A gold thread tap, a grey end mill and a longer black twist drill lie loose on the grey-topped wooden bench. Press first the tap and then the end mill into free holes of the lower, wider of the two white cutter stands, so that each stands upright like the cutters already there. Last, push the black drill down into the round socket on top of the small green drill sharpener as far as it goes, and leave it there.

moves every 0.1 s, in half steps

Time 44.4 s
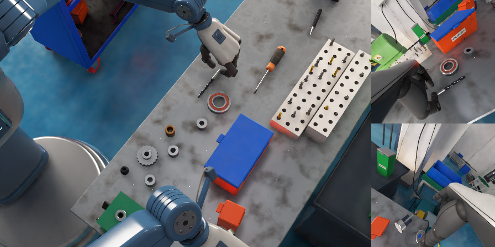C567 R518767275500600500580500439136t521485675i530648677m506649678r482650673l460647646e399695230 L522835438500600500420500561007t524454655i525413657m509438605r486443594l470444585e399782502

hold
hold
L497502500
L498510499
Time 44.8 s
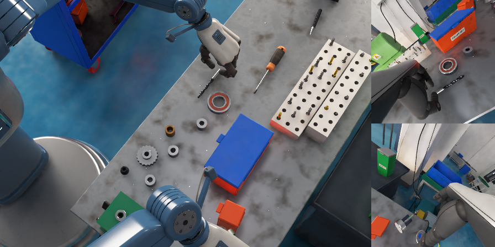C567 R518767275500600500580500439136t521485675i530648677m506649678r482650673l460647646e399695230 L521835438499600500421499561007t524454655i525413657m509438605r486443594l470444585e399782502

L498516499
L498516499
L497516500
L497516500
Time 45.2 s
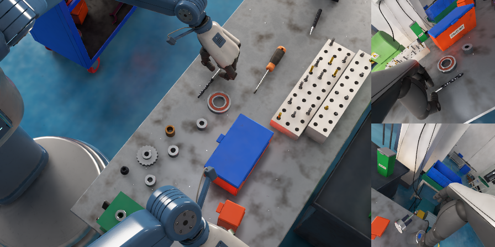C567 R518767275500600500580500439136t521485675i530648677m506649678r482650673l460647646e399695230 L521840438499600500421499561007t524454655i525413657m509438605r486443594l470444585e399783501

L497514500
L497510500
L498506499
L498502499
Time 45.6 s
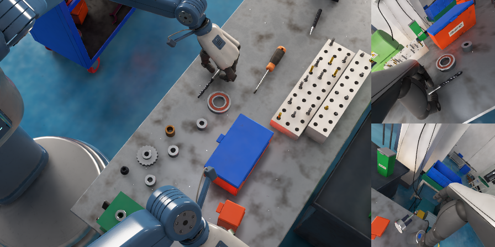C567 R518767275500600500580500439136t521485675i530648677m506649678r482650673l460647646e399695230 L522842438499600500421499561007t524454655i525413657m509438605r486443594l470444585e398784501

hold
L497498500
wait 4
L498500499
hold
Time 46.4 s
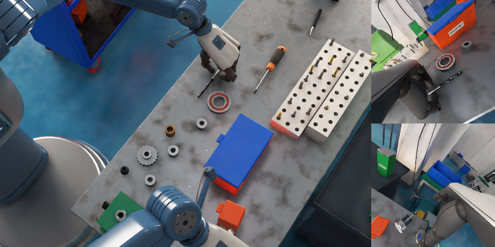C567 R518767275500600500580500439136t521485675i530648677m506649678r482650673l460647646e399695230 L522843438499600500421499561007t524454655i525413656m509438605r486443594l470444585e398784501

L497500500
hold
Li500499500
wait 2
Lt500496500i500503501
Lt500495500i500504501
hold
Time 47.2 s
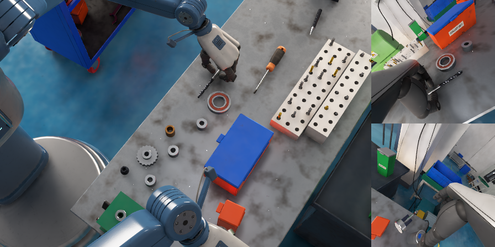C567 R518767275500600500580500439136t521485675i530648677m506649678r482650673l460647646e399695230 L522843438499600500421499561005t524452655i525414656m509438605r486443594l470444585e398784501

Lt500496499i500505500
Li500505500
Lt500497500
L496500499t500497500i500505500
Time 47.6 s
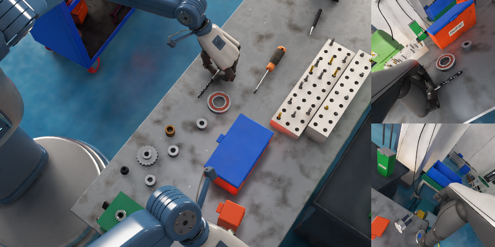C567 R518767275500600500580500439136t521485675i530648677m506649678r482650673l460647646e399695230 L522843438499600500421499561000t524447654i526419656m509438605r486443594l470444585e398785501

Lt500497500m500500501
Lt500501500i500500501
Lt501499499i500501499m500500499r500500498l500500499
L497500500t501497498i501503498m500500496r500500496l500500496
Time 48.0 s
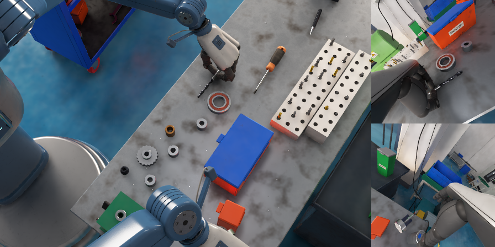C567 R518767275500600500580500439136t521485675i530648677m506649678r482650673l460647646e399695230 L521843438499600500420499561000t524447654i526420656m509439605r486443593l470444584e398785501

Lm500500495r500500496l501500496
Lm500500495r500500496l501499496
Lm500500495r500500496l501499496
Lm500500496r500500496
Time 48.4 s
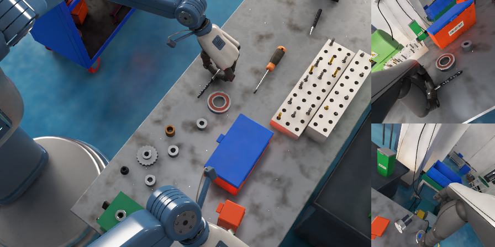C567 R518767275500600500580500439136t521485675i530648677m506649678r482650673l460647646e399695230 L522843438499600500420499561000t524446654i526421656m509438598r486443588l470443579e398785501

Lm500500496r500499496l500499497
Lm500500496r500499496l500499497
hold
Lm500499497r499499497l500499498
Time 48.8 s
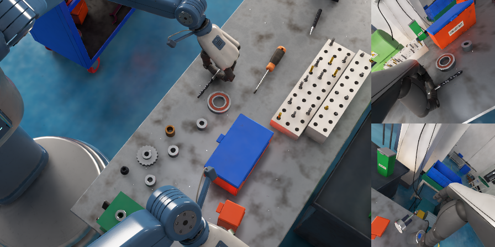C567 R518767275500600500580500439136t521485675i530648677m506649678r482650673l460647646e399695230 L521843438499600500421499561000t524446654i526421656m509438593r486443584l470442575e398785501

L498494499
L497486498
L495472496m500499499r500498499
L494458495
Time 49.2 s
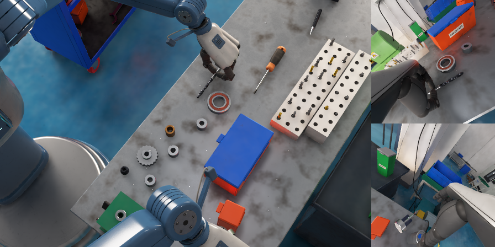C567 R518767275500600500580500439136t521485675i530648677m506649678r482650673l460647646e399695230 L521841437499600500420499561000t524446654i526421656m509437592r486442582l469442574e398784501

L491448491
L487442483
L485440479
L482444474500500500500
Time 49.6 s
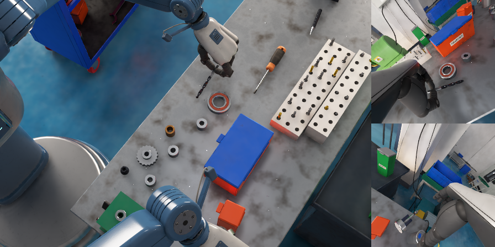C567 R518767275500600500580500439136t521485675i530648677m506649678r482650673l460647646e399695230 L519828434500600500420500561000t524446654i527421656m509437591r486440582l469442574e398782503

L477448471
L475452467
L475452467
L479448475i500503499
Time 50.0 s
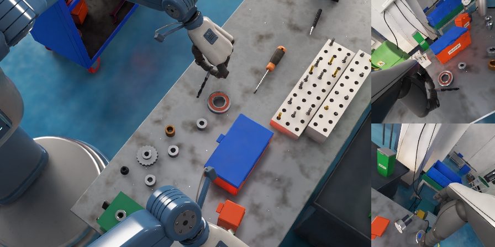C567 R518767275500600500580500439136t521485675i530648677m506649678r482650673l460647646e399695230 L514819428500600500420500560000t525446654i526421656m509437591r486440582l469442574e399781503

L484444481
L488444486
L489450487
L491458491
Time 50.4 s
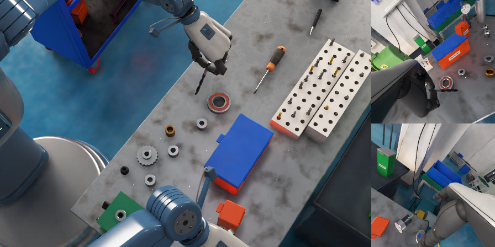C567 R518767275500600500580500439136t521485675i530648677m506649678r482650673l460647646e399695230 L512809425500600500420500560000t525446654i526421656m509437591r486440582l469442574e401779505

L492470494
hold
L498494499
hold
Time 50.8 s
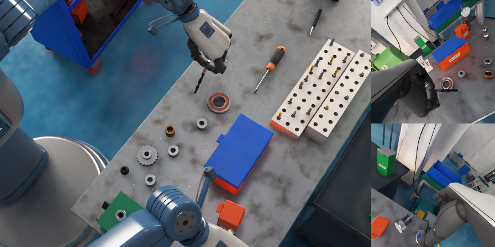C567 R518767275500600500580500439136t521485675i530648677m506649678r482650673l460647646e399695230 L512806424500600500420500560000t525446654i526421656m509437591r486440582l469442574e403778505

hold
R497494500 L496494499
R497484500e505492506 L496484499e504486501
R496470499e506476505 L497470500e506470499
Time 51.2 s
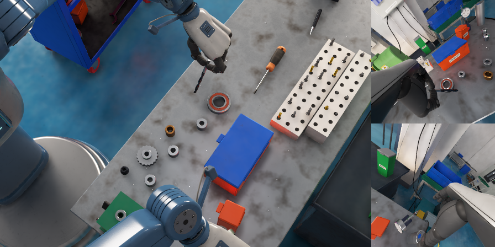C567 R518765275500600500580500439136t521485675i530648677m506649678r482650673l460647646e399694230 L512804424499600500420499561000t525446654i526421656m509437591r486440582l469442574e403777505

R496454499e505462504 L497454500e507456500
R496446499e504456505 L496444499e509452501
R497442500e505454506 L496442499e512452501
R498448499e505458506 L498448499e510454500
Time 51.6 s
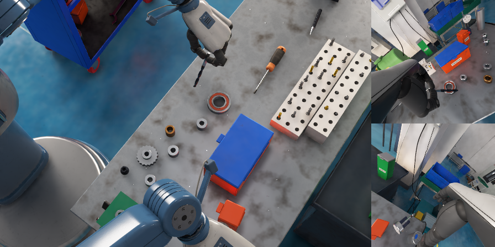C567 R518756275500600500580500439136t521485675i530648677m506649678r482650673l460647646e398685230 L511795424499600500420499561000t525446654i526421656m509437591r486440582l469442574e403768505

R497452500e505458506 L498452499e510454500
R496456499e505460506 L498454499e507456500
R496456499e505462504 L497456500e506456499
R497454498e506462505 L497454500e506454499
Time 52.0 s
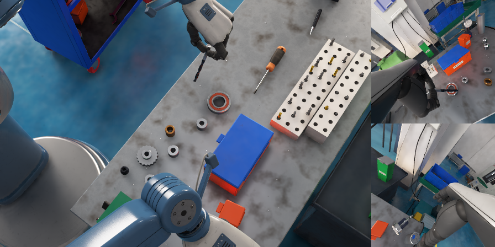C567 R518747275500600500580500439136t521485675i530648677m506649678r482650673l460647646e398676230 L512786424499600500420499561000t525446654i526421656m509437591r486440582l469442574e404759505

R496454499e505460506 L497452500e506454499
R496454499e505460506 L497454500e507454500
R497462500e506464505 L496462499e506458499
R498474499e506474505 L496474499e504466498
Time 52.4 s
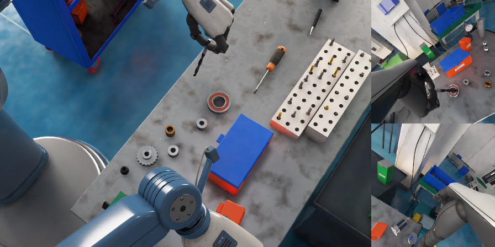C567 R518738275500600500580500439136t521485675i530648677m506649678r482650673l460647646e398667230 L512777424499600500420499561000t525446654i526421656m509437591r486440582l469442574e403749505

hold
R496498499
hold
hold
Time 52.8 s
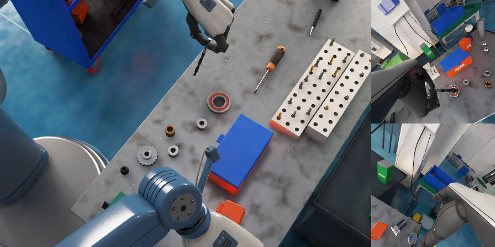C567 R518737274500600500580500439136t521485675i530648677m506649678r482650673l460647646e399665230 L512776424499600500420499561000t525446654i526421656m509437591r486440582l469442574e403748505

hold
L494496481500506497500t500497499i501504497
L489498460500514493500t500494498i501507496l500500499
L487498436499526487500m500500499r499499498
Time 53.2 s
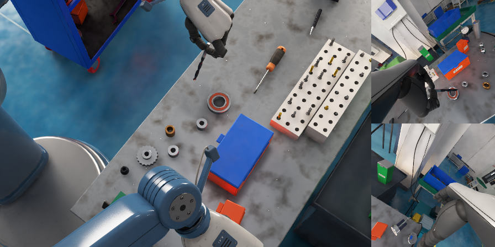C567 R518737275500600500580500439136t521485675i530648677m506649678r482650673l460647646e398665230 L511776421501600500423501564000t524446654i526421656m509437591r486440582l469442574e404748505

L484496419499532484500m500500498l500499498
L483496411499536484500r500499498
L481498410499536484500m500499499r500499499
L481498410496536485500
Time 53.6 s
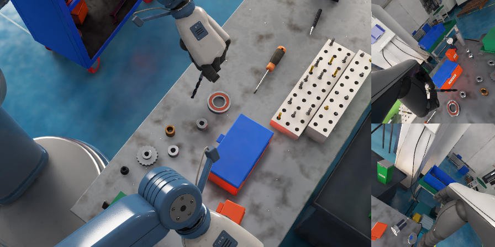C567 R518737274500600500580500439136t521485675i530648677m506649678r482650673l460647646e399665230 L509776403512599500442507581000t524446655i526421656m509436589r486439580l469441572e410747504

L480498411495536484500
L480500411495538484500
L481500410496538485500
L484500409496536485500
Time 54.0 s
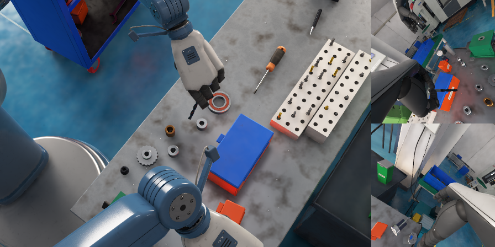C567 R518737275500600500580500439136t521485675i530648677m506649678r482650673l460647646e399665230 L506777384522597494466513593000t524446655i526421656m509436589r486439580l469440572e420745503

L481500410495536484500
L477500412495538484500
L472498413495538484500
L465496415495536484500
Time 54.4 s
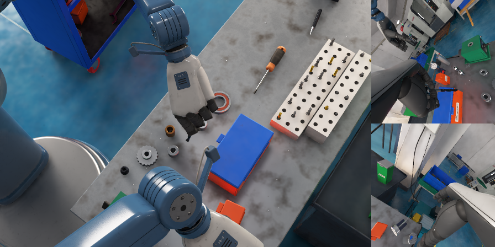C567 R518737274500600500580500439136t521485675i530648677m506649678r482650673l460647646e399665230 L502777366530594487493516598000t524446655i526421656m509436589r486439580l469440572e434741499

L454496417496536485500
L439498421496538485500
L428498423496538485500e541506471
L418498426495538486500e530522465
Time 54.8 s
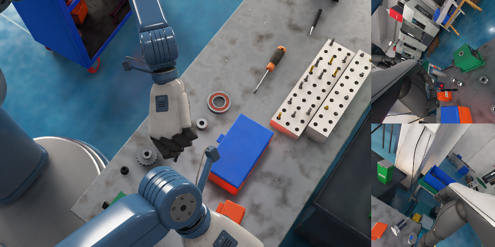C567 R518737274500600500580500439136t521485675i530648677m506649678r482650673l460647646e399665230 L489778347537590476524515596000t524446655i526421656m509436589r486439580l469440572e444740494

L411496425495538486500
L409498429495536486500
L409496429495536486500
L408496426497538488500e526550437
